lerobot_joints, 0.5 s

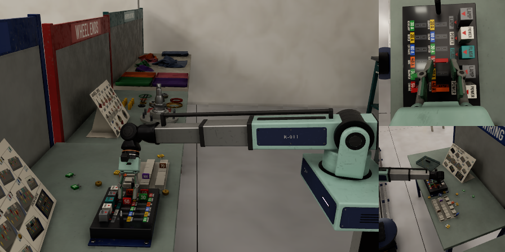R joints 15 83 145 149 34 -92 -106, 774 -58 921, 0 57 -82, 100 0 0, 38. Torso joints 710. Base. Camera 556 1092 1578, 0 -95 -32, -100 -1 2
{"j1.pos": 14.6, "j2.pos": 83.0, "j3.pos": 144.6, "j4.pos": 148.8, "j5.pos": 33.6, "j6.pos": -92.3, "j7.pos": -105.8, "grip.pos": 40, "t1.pos": 709.8, "forward.pos": 0.0, "left.pos": 0.0, "turn_left.pos": 0.0}

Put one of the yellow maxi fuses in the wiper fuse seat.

{"j1.pos": 16.0, "j2.pos": 85.8, "j3.pos": 142.2, "j4.pos": 146.3, "j5.pos": 32.6, "j6.pos": -94.3, "j7.pos": -107.3, "grip.pos": 39, "t1.pos": 709.8, "forward.pos": 0.0, "left.pos": 0.0, "turn_left.pos": 0.0}
